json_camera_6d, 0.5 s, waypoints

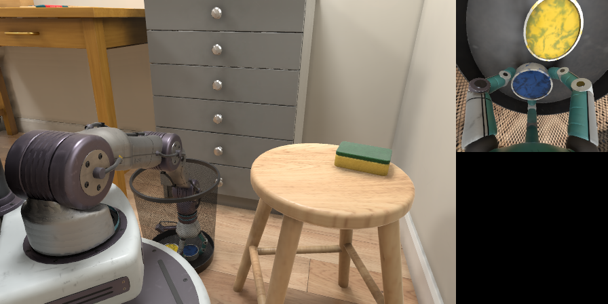R -122 319 1018, 0 92 39, 42 -35 84, 51, tips 0 -33 123, 28 16 122, -28 16 123. Camera 719, 0 -92 -39
{"arm": {"position": [-0.122, 0.319, 1.018], "rotation": [-0.910, -0.163, 0.382, 0.415, -0.354, 0.838], "gripper": 0.051, "thumb": [0.000, -0.033, 0.123], "index": [0.028, 0.016, 0.122], "middle": [-0.028, 0.016, 0.123]}}

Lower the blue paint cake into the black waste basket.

{"arm": {"position": [-0.122, 0.326, 1.021], "rotation": [-0.910, -0.165, 0.380, 0.414, -0.358, 0.837], "gripper": 0.055, "thumb": [0.000, -0.036, 0.123], "index": [0.030, 0.017, 0.122], "middle": [-0.031, 0.017, 0.123]}}
